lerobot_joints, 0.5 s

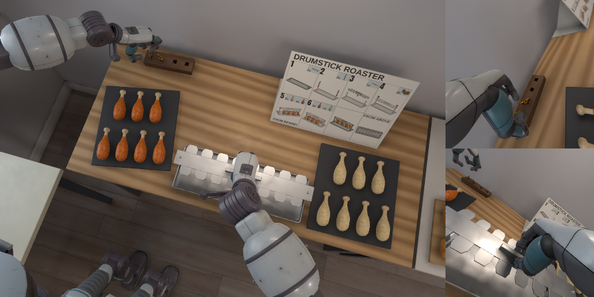R joints 84 77 -72 134 49 -67 55, 571 -291 178, 4 -4 -100, 99 13 3, 6, tips 21 45 152, 33 71 154, 10 71 154. L joints 111 44 -108 80 89 -37 8, 868 225 109, 0 0 -100, -86 51 0, 19, tips 24 -30 134, 25 -84 135, 8 -54 93. Torso joints 507. Base. Camera 345 -316 1216, 26 11 -96, 40 -92 0
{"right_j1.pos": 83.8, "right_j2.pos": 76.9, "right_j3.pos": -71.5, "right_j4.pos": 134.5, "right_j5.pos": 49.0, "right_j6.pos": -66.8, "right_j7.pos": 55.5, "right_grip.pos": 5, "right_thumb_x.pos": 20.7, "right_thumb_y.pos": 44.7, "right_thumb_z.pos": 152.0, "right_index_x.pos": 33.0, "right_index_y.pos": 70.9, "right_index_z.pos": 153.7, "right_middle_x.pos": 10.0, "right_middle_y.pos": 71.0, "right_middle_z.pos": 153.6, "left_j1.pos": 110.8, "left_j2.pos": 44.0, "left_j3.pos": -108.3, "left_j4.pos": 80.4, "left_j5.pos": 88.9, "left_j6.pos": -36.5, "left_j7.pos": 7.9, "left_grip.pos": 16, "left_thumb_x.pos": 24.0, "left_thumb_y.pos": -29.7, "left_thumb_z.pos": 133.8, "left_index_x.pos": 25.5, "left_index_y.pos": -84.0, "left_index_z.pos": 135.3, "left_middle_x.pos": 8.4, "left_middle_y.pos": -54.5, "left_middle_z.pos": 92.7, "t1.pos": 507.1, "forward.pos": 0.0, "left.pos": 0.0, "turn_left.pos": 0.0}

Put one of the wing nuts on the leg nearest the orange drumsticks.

{"right_j1.pos": 82.9, "right_j2.pos": 76.8, "right_j3.pos": -72.2, "right_j4.pos": 134.2, "right_j5.pos": 47.8, "right_j6.pos": -66.0, "right_j7.pos": 55.8, "right_grip.pos": 0, "right_thumb_x.pos": 23.7, "right_thumb_y.pos": 67.7, "right_thumb_z.pos": 143.4, "right_index_x.pos": 31.2, "right_index_y.pos": 60.0, "right_index_z.pos": 149.7, "right_middle_x.pos": 8.1, "right_middle_y.pos": 58.4, "right_middle_z.pos": 147.7, "left_j1.pos": 103.2, "left_j2.pos": 39.8, "left_j3.pos": -101.7, "left_j4.pos": 65.4, "left_j5.pos": 104.1, "left_j6.pos": -38.0, "left_j7.pos": -19.4, "left_grip.pos": 13, "left_thumb_x.pos": 24.2, "left_thumb_y.pos": -32.3, "left_thumb_z.pos": 133.1, "left_index_x.pos": 25.6, "left_index_y.pos": -83.1, "left_index_z.pos": 135.3, "left_middle_x.pos": 8.4, "left_middle_y.pos": -54.5, "left_middle_z.pos": 93.7, "t1.pos": 506.2, "forward.pos": 0.0, "left.pos": 0.0, "turn_left.pos": 0.0}
